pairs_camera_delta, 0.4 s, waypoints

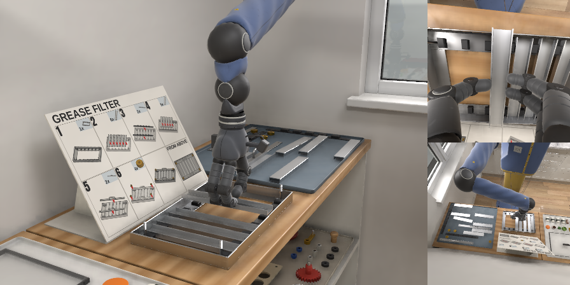R 41 134 1122, 0 96 28, -47 25 -85, 26, tips 0 -25 159, 15 24 160, -15 24 160. Base. Camera 488, -1 -96 -28

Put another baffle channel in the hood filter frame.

position x=-2 y=+1 z=+2 grip=-15 thumb thumb_x=+0 thumb_y=+13 thumb_z=-7 index index_x=+0 index_y=-10 index_z=-4 middle middle_x=+0 middle_y=-11 middle_z=-5 | base forward=+0 left=+0 turn_left=+0.0
